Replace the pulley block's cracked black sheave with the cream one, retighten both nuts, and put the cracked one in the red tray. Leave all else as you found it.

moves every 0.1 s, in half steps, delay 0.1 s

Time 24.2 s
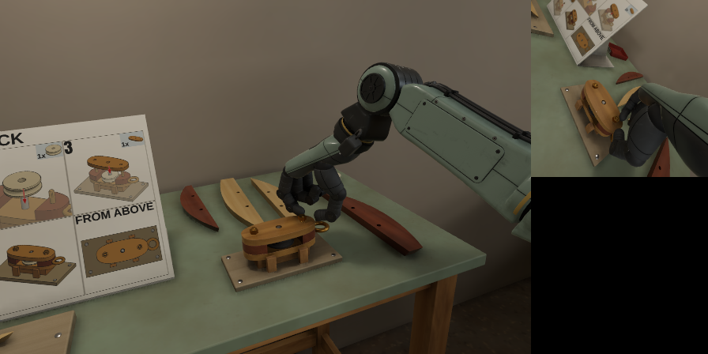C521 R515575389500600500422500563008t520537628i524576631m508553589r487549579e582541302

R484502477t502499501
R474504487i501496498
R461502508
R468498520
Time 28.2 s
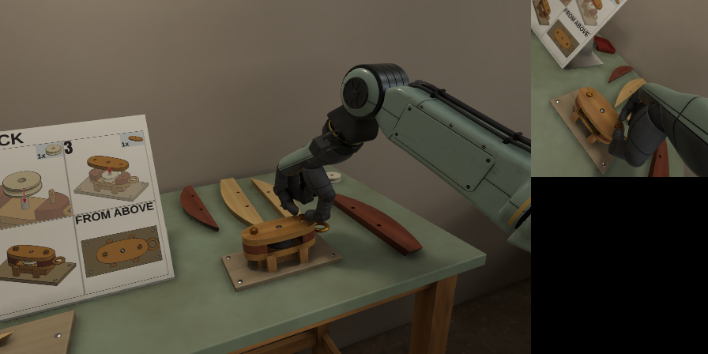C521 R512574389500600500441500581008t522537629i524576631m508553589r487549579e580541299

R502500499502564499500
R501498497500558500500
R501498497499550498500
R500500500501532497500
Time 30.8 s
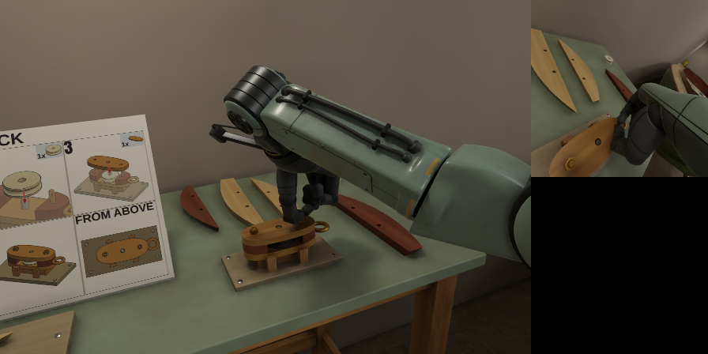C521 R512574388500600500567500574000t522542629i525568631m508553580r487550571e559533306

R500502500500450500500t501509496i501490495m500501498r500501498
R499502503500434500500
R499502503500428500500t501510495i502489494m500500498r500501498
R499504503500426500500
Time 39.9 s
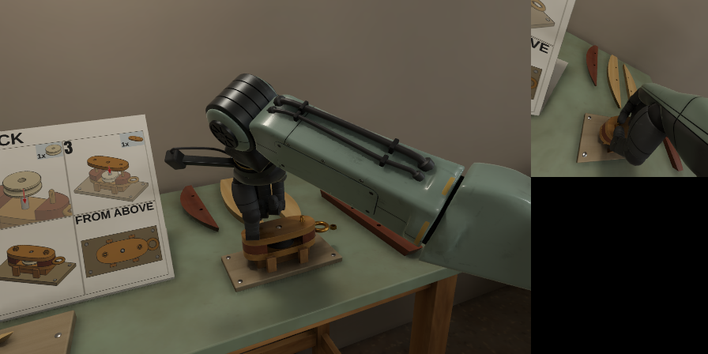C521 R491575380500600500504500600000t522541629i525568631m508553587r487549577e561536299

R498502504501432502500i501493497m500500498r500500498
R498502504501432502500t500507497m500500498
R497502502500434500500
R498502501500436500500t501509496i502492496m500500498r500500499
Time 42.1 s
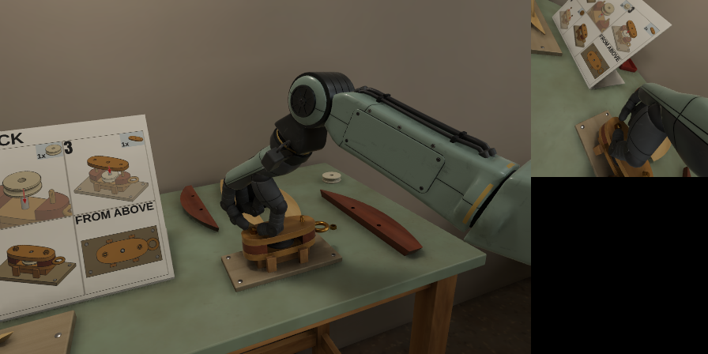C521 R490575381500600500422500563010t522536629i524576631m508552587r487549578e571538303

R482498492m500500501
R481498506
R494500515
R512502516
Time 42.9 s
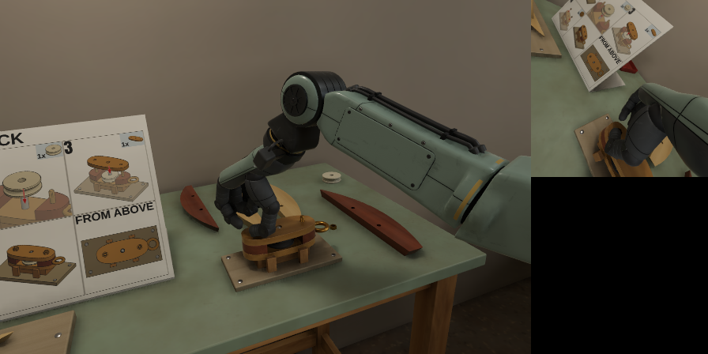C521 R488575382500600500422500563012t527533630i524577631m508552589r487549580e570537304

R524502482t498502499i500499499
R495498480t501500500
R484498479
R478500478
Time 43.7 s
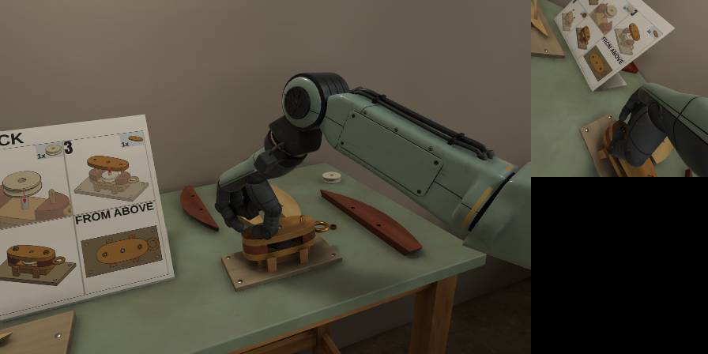C521 R486575380500600500422500563009t523536629i524576630m508552589r487549580e569537304

R516500521
R521500520t496501500
R534502508t493501500
R545502495
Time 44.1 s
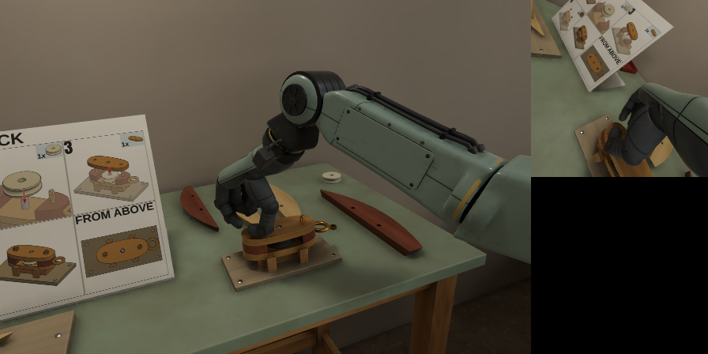C521 R487575382500600500422500563009t529536629i524576631m508552589r487549580e570537304

R526502485t495501499
R496500481t500500499
R483500478t501500500
R481500479i500498499
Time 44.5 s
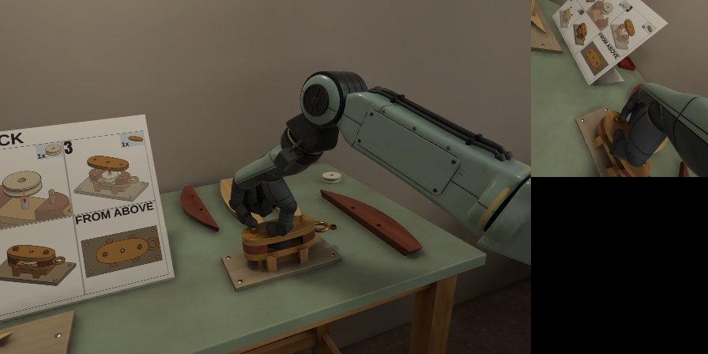C521 R493575380499600500423499563009t521537628i523578631m508552589r487549580e574539301

R472502495
R465502515
R481498522
R504500519
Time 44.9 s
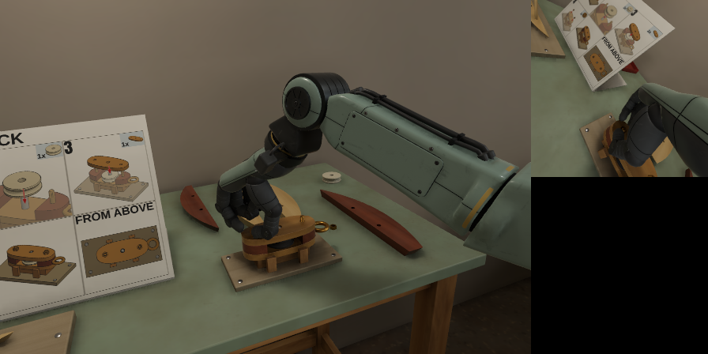C521 R487575379500600500422500563009t522537629i523576631m508552589r487549580e570538303

R516500521
R520500523
R533502509t494502499
R542502492t493505498
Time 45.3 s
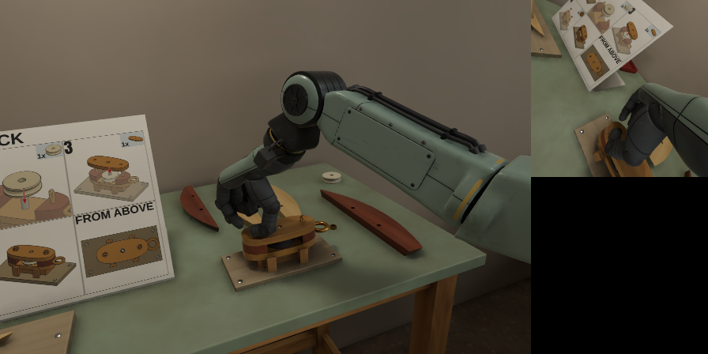C521 R488575382500600500422500563012t527533630i523576631m508552589r487549580e570537304

R523502480t498502499
R494498478t501500500
R484498479
R481502479
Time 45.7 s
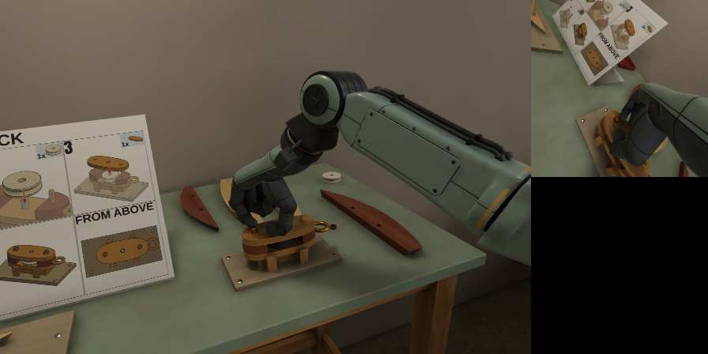C521 R493575380499600500423499563009t521537628i523578631m508552589r487549580e574539301

R470504496
R463502516
R481498522
R506500519
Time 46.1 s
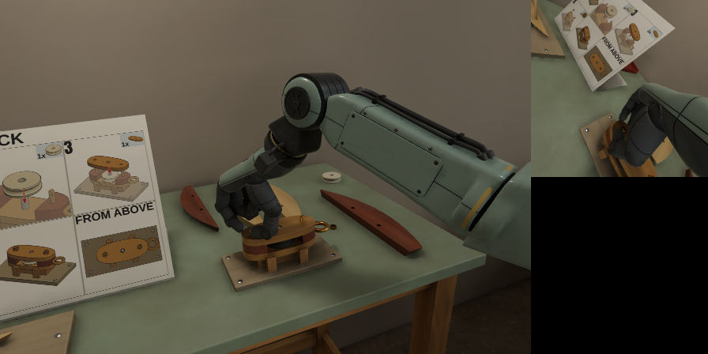C521 R487575379500600500422500563009t522537629i523576631m508552589r487549580e570538303

R516500521
R516502523t496501500
R512502521t493501500
Rt492502499
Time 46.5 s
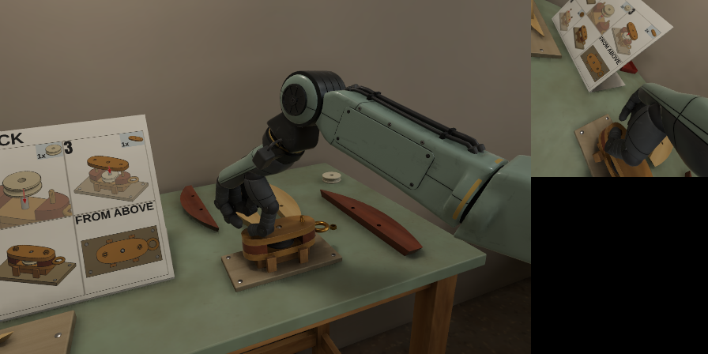C521 R487575382500600500422500563010t529535629i523576631m508552589r487549580e570537305

R512504516
R509502516t490505498
R500502509t492506497
R497502502
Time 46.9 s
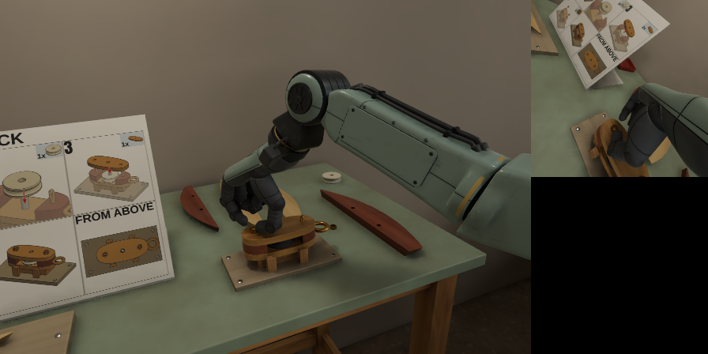C521 R489575384500600500422500563011t522534630i523576631m508552589r487549580e570537305

R512500489t500502499
R533498477t504499501
R529500474t504498501
R503500480
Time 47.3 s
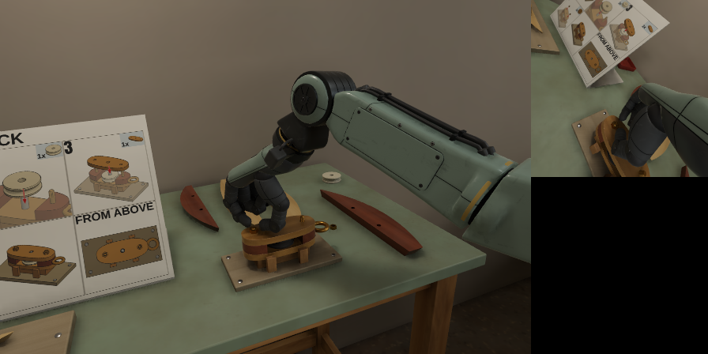C521 R492575382500600500422500563007t519538628i523576631m508552589r487549580e573539303

R486502483
R482502480
R476502490
R464500509i500497499
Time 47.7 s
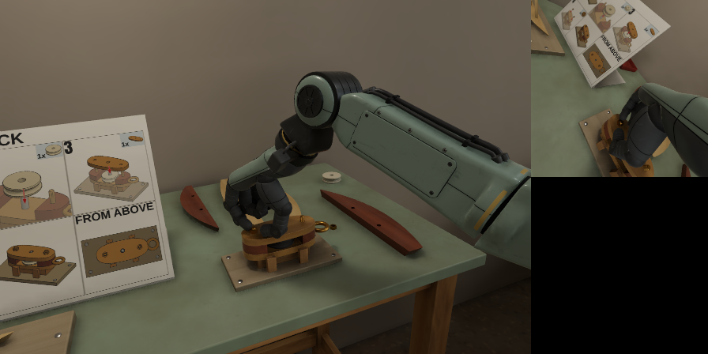C521 R491575378500600500422500563009t522537628i523578631m508552589r487549580e573539301

R474498524i500499500
R499500523
R514502520
R517502522
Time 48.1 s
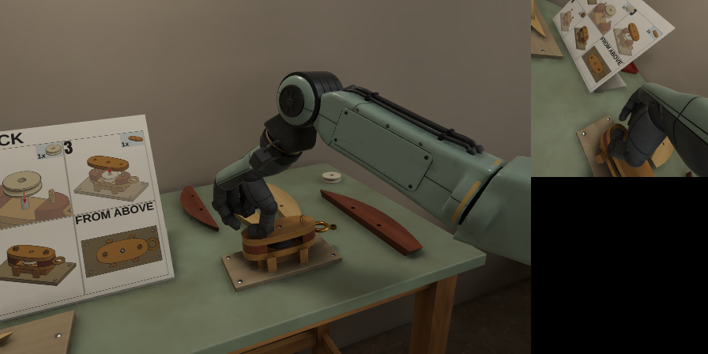C521 R487575381500600500422500563010t526535629i523576631m508552589r487549580e569537304

R530502513t494502500
R545502498
R533502488t494503499
R504500482t499500500
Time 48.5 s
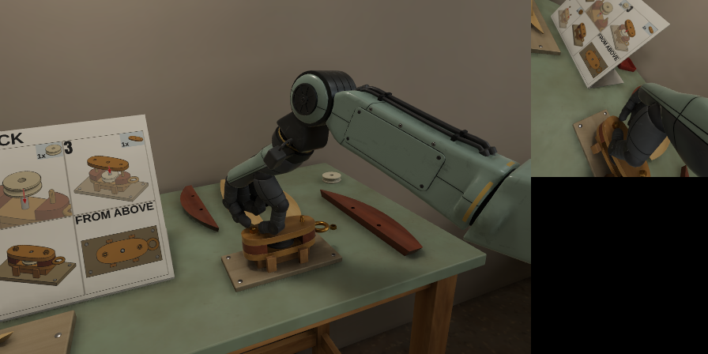C521 R492575382500600500422500563009t522537629i523576631m508552589r487549580e573539303

R485500478t501499500
R482500476t502499500i500499499
R473502490
R463502512i501497499
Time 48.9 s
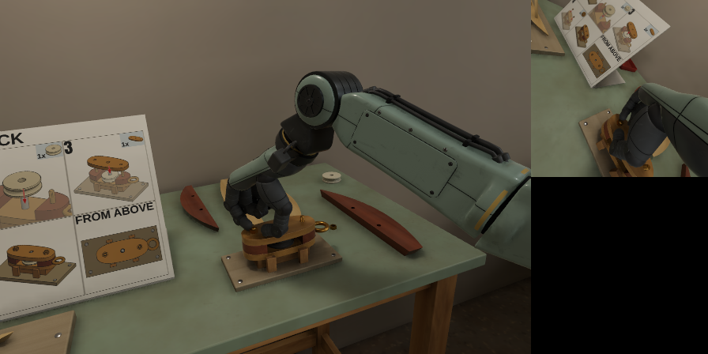C521 R490575378500600500422500563010t522536629i523578631m508552589r487549580e572539301

R473498522i500499500
R499500519
R515500519
R518500524t497502500
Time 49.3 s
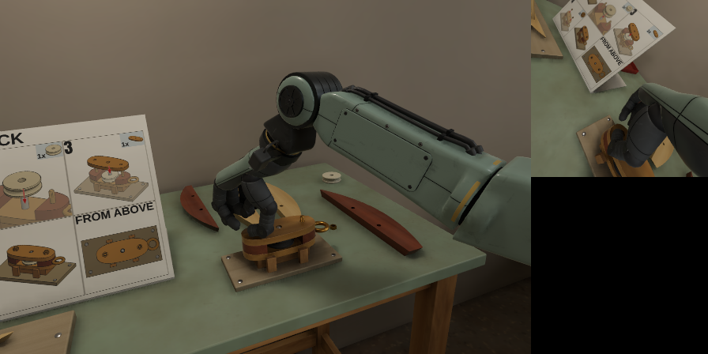C521 R486575381500600500422500563010t525535629i524576631m508552589r487549580e569537304

R528500514
R544502496t493504499
R530504483t496503499
R503500480t500501500
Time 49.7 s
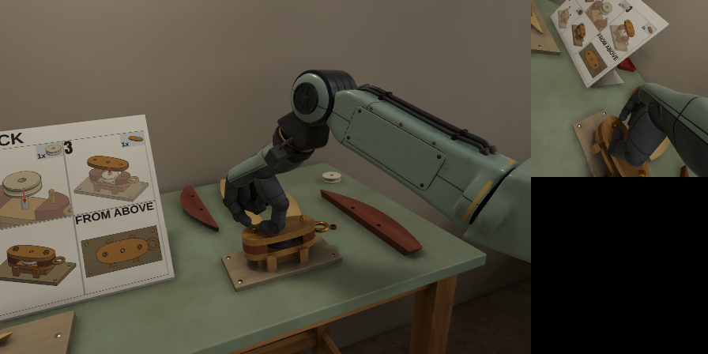C521 R492575382500600500422500563009t522536629i523576631m508552589r487549580e573539303

R485498478t501500500
R482500476t502499500
R474502491
R463502512i500497499
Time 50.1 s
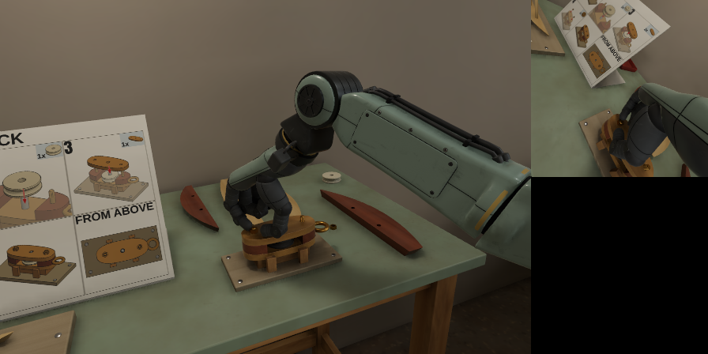C521 R491575378500600500422499563009t522537629i523578631m508552589r487549580e573539301

R473498522
R498500522
R514500520
R517500522t497502500
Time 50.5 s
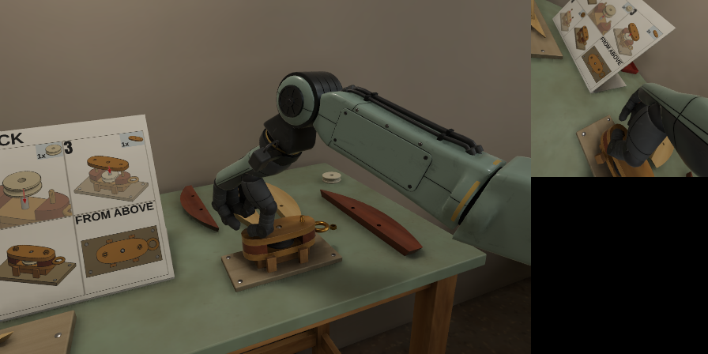C521 R486575381500600500422500563010t525535629i523576631m508552589r487549580e569537304

R530502513t494502499
R546502497
R532502484t494504498
R503500480t499501500
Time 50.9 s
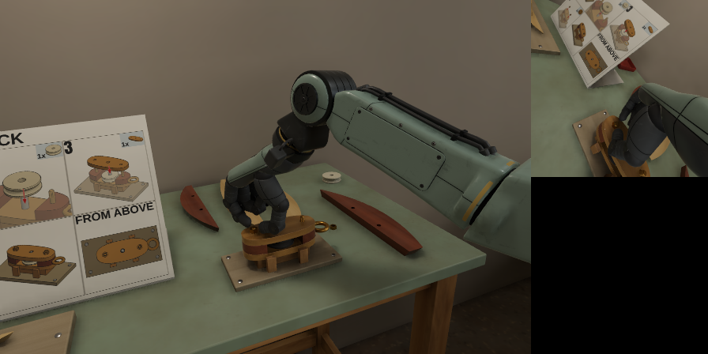C521 R493575382500600500422500563009t521536628i523576631m508552589r487549580e574539302

R485500478t501500500
R481500474i500499499
R473502490i501497498
R462502510
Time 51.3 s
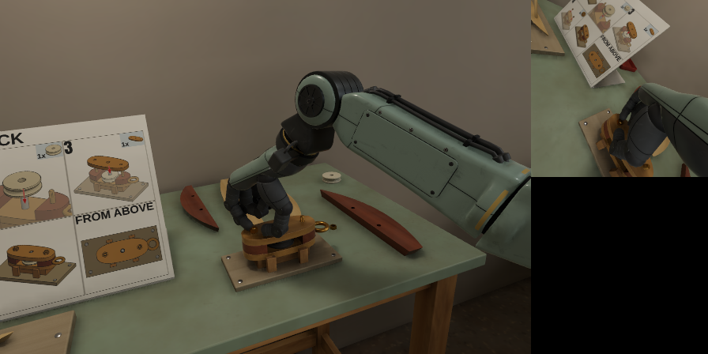C521 R491575378500600500422499563009t522537628i523579631m508552589r487549580e573539300

R472498523i500498500
R498500522i500500501
R515500522
R518500524
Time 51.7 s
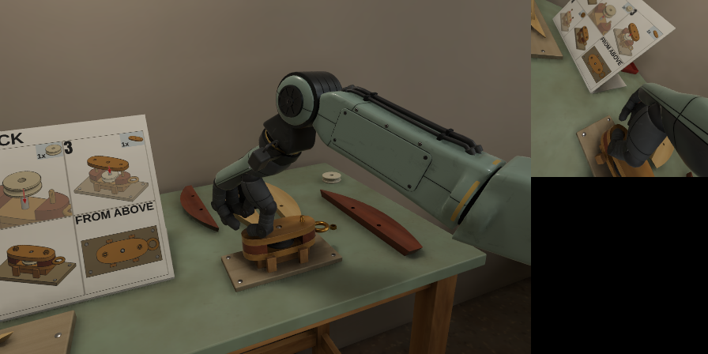C521 R486575381500600500422500563010t525535629i524576630m508552589r487549580e569537304

R516502523t494501500
Rt493502500
R510502517
Rt491505498
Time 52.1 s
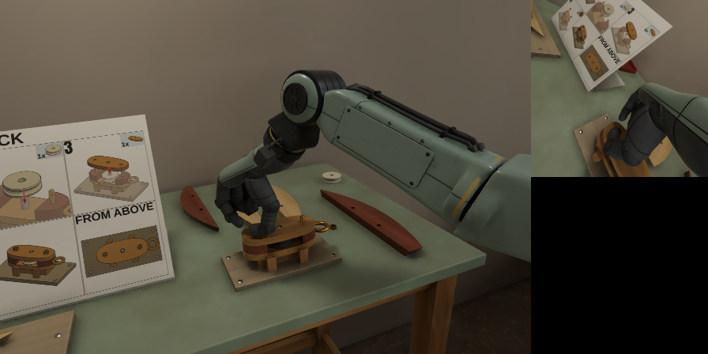C521 R488575382500600500422500563012t530533630i524576631m508552589r487549580e570537305

R500502509t492506497
Rt495506497
R507500492t497505498
R530500476t500503499
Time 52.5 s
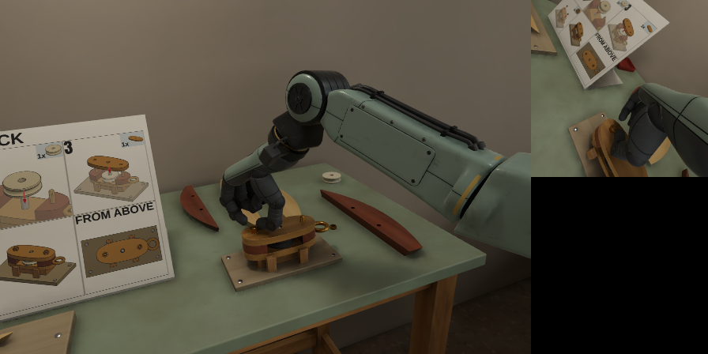C521 R489575385500600500422500563008t518537628i524576631m508552589r487549580e570537305

R533500472t503499501
R509500479t504497501
R490500483t504497501
R485502481
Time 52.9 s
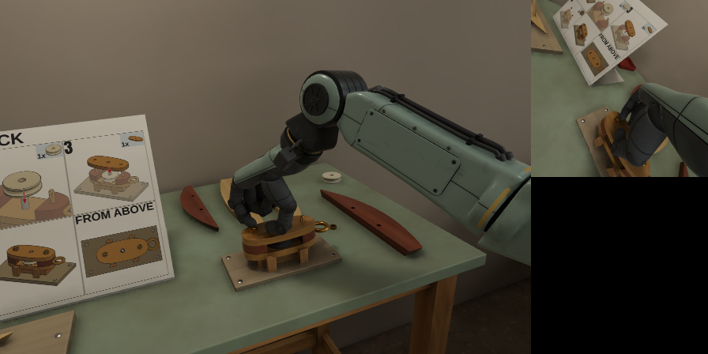C521 R493575380499600501422499563008t520538628i523579632m508552589r487549580e574539301

R477502488i500496498
R465500506
R469498522i500498499
R493500525i500500501
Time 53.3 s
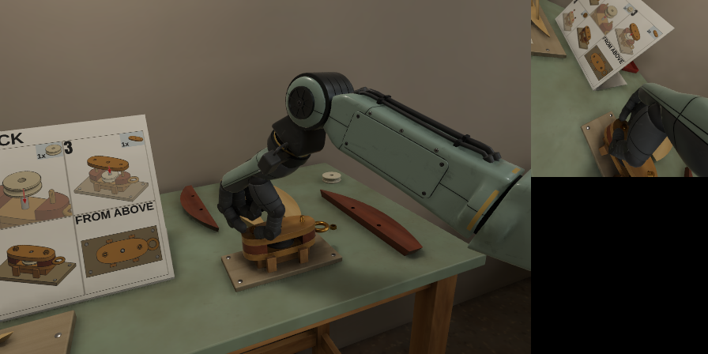C521 R488575378500600500422500563009t522537628i524576630m508552589r487549580e571538302

R512502521
R517500522
R527502515t494502500i500500499
R544502500t493502500
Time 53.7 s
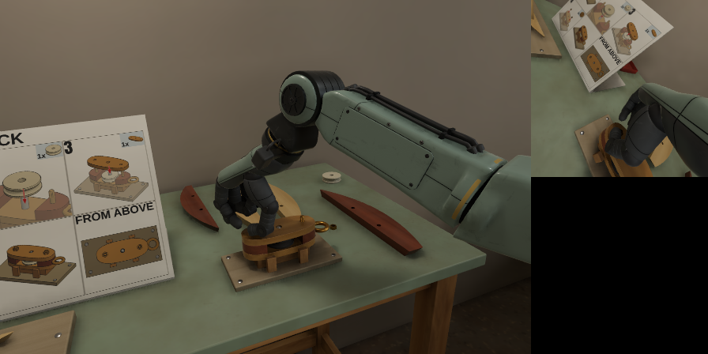C521 R488575382500600500422500563011t529534629i524576631m508552589r487549580e570537304

R538502490t492503499
R510500481t499501499
R487500477t501500500
R482500476i500499500
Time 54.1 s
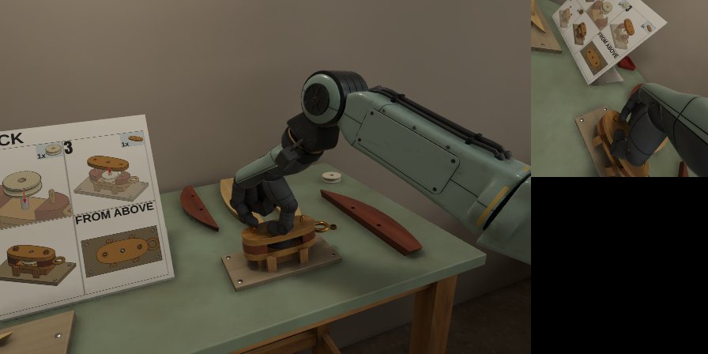C521 R494575381500600500423499563009t520537629i523577631m508552589r487549580e574539301

R475502484
R463502507i500496499
R468498520
R494500522i500499500
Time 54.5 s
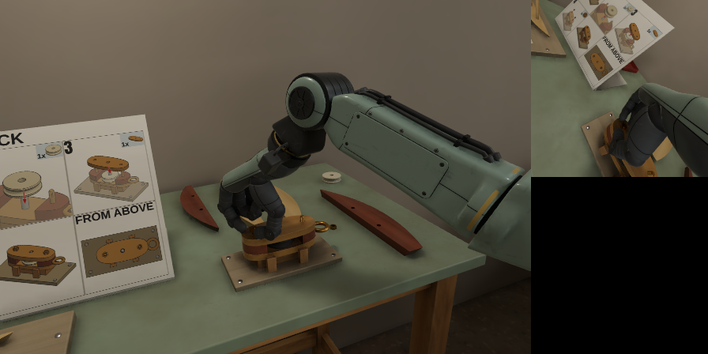C521 R488575379500600500422500563009t522537629i523576631m508552589r487549580e571538302

R512500521
R516500523
R525502516t495502499
R544502500
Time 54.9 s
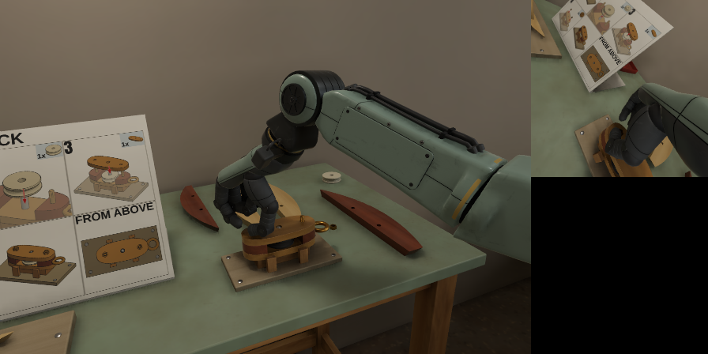C521 R487575382500600500422500563010t528535630i523576631m508552589r487549580e569537305

R540502489t493504498
R510500481t498501500
R487500477t501500500
R484502477i500499499
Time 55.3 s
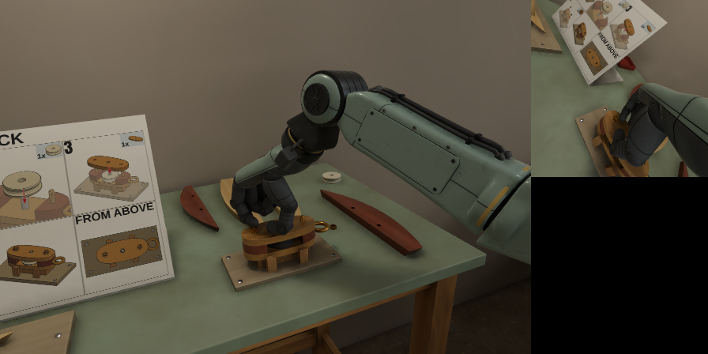C521 R494575381499600500423499563008t520537628i523577631m508552589r487549580e574539301

R476502486
R463502507
R468498520
R493500520
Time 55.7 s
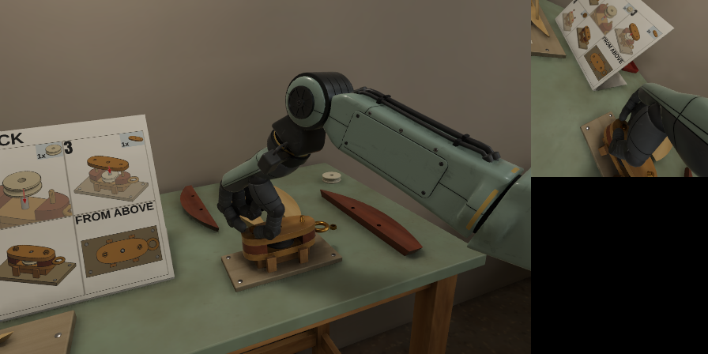C521 R487575379500600500422500563008t522537629i523576630m508552589r487549580e569537303

R514500520
R518500524
R526502517t495501500
R544502500
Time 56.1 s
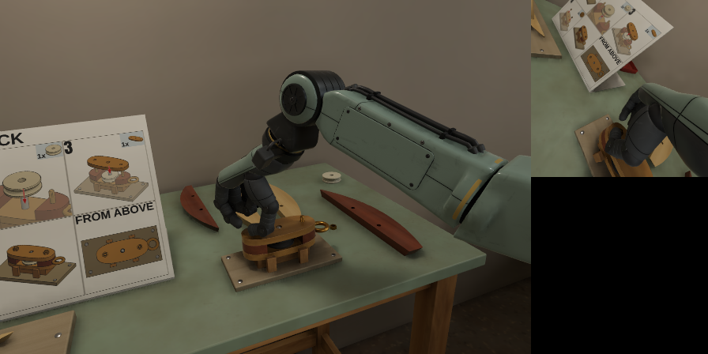C521 R487575382500600500422500563010t529535629i523576630m508552589r487549580e570537304

R536502486t493503499
R509500479t499501499
R488500479
R484502477t502500500
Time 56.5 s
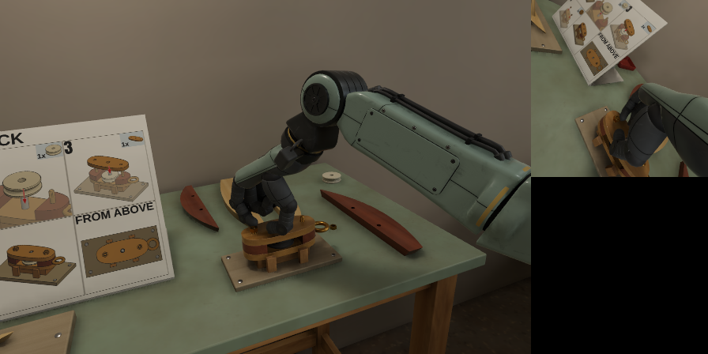C521 R494575381499600500422499563009t520537629i523578631m508552589r487549580e574539301

R476502486
R463502507i501496499
R468498520
R494500522i500499500
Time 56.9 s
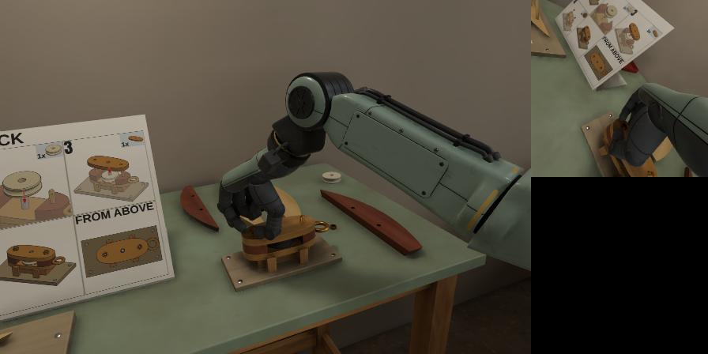C521 R488575379500600500422500563009t522537629i524576630m508552589r487549580e571538302

R514500520
R517500522i500501501
R514500524t495502499i500501500
Rt493503499
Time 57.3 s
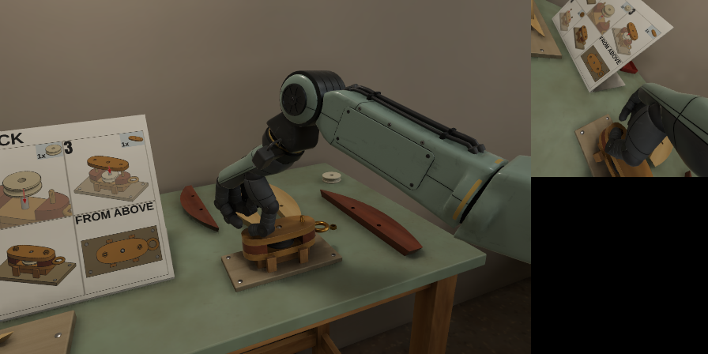C521 R487575382500600500422500563010t528535629i524576631m508552589r487549580e570537304

Rt492505498
R498504508t494505498
Rt497505498
Rt500505498
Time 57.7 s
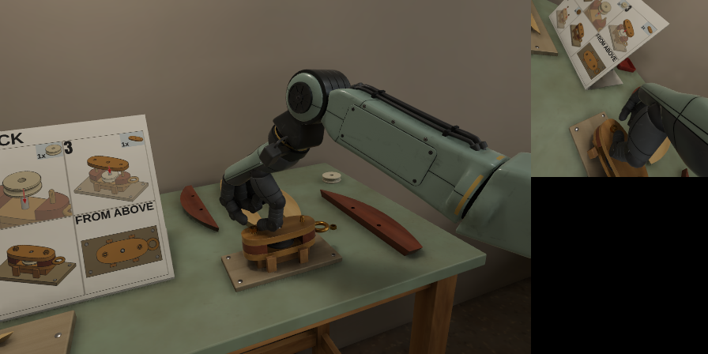C521 R489575384500600500422500563010t518536629i524576630m508552589r487549580e570537305

R509498492t502503499
R529498479t504503499
R531502473t504500500
R511502478t503498501
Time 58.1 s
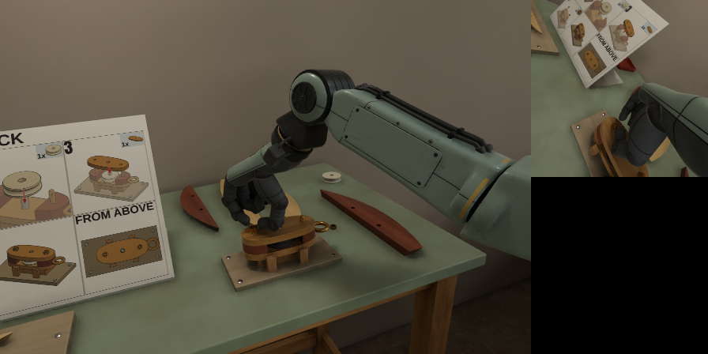C521 R492575382500600500422500563006t520539627i524576630m508552589r487549580e572538303

R490500483t501497501
R487502482i500497500
R481502488
R466502505i500496499
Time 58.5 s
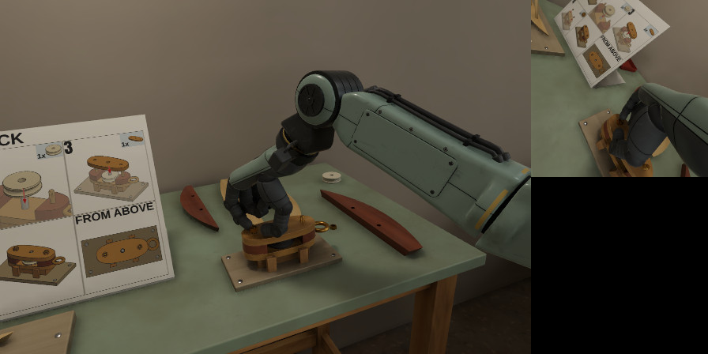C521 R492575379500600500422499563010t522537628i523579631m508552589r487549580e573539301

R465500520i500497499
R489500522i500499499
R509500520i500501500
R515500522i500501500
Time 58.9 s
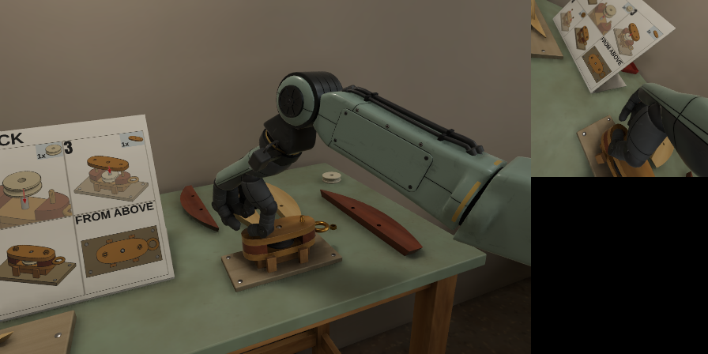C521 R486575381500600500422500563010t525535629i524575630m508552589r487549580e569537304

R518500520t496502500
R521502509t495503499
R516500496t495504499
R503498489
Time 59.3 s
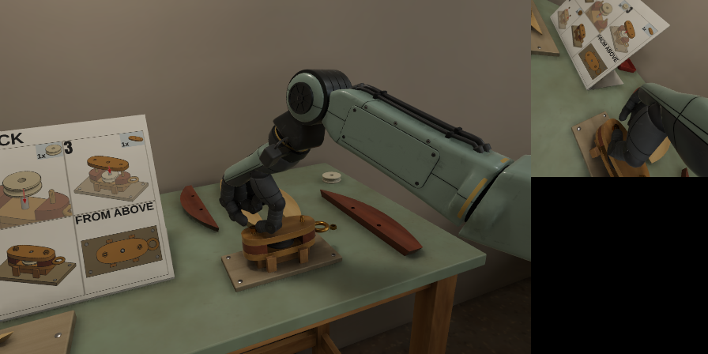C521 R490575383500600500422500563010t522535629i524576630m508552589r487549580e571538304

R494494490t501500500
hold
R497498499
R498500501
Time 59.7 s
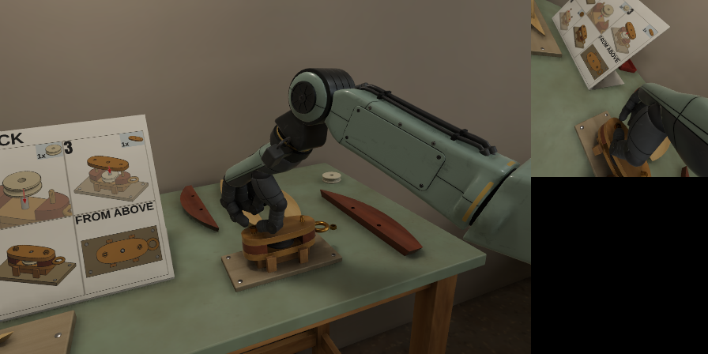C521 R490574381500600500422500563008t522537629i524576630m508552589r487549580e571538303

hold
R502500499500510500500
R503500498500532500500
R504500495500550500500
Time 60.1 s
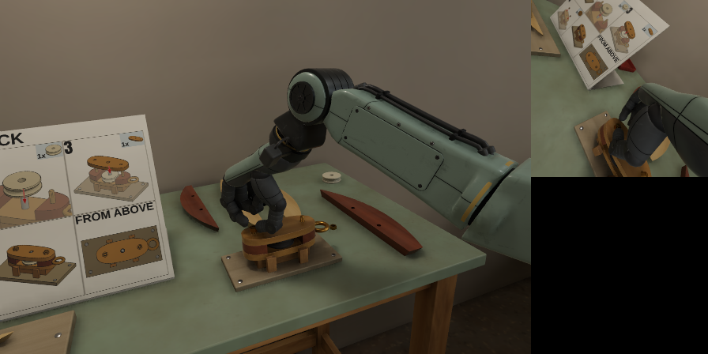C521 R490574381500600500424500565008t522537629i524576630m508552589r487549580e571538303

R502500496500560500500
R501500497500564500500
R501500497500566500500
R501500497501568497500
